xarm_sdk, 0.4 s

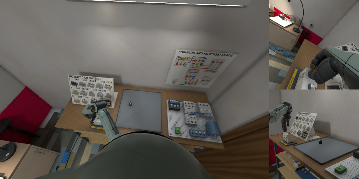R 392 428 109, 0 0 -100, 16 99 0, 12, tips 26 41 148, 31 69 149, 8 75 149, -13 51 67. Base. Camera 102 16 952, 60 13 -79, 21 -98 0
arm.set_servo_cartesian([391.9, 428.5, 109.1, 179.8, -0.2, 170.7])
arm.set_gripper_position(86)
arm.move_thumb(25.7, 41.2, 147.7)
arm.move_index(30.8, 69.2, 149.1)
arm.move_middle(8.5, 74.7, 149.3)
arm.move_ring(-13.4, 51.4, 67.3)
base.move(0.0, 0.0, 0.0)

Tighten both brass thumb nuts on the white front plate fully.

arm.set_servo_cartesian([395.0, 428.0, 109.4, 179.8, 0.0, 170.5])
arm.set_gripper_position(105)
arm.move_thumb(25.7, 40.1, 147.8)
arm.move_index(30.8, 70.2, 149.1)
arm.move_middle(7.7, 76.2, 149.6)
arm.move_ring(-13.3, 50.6, 67.8)
base.move(0.0, -0.1, 0.0)
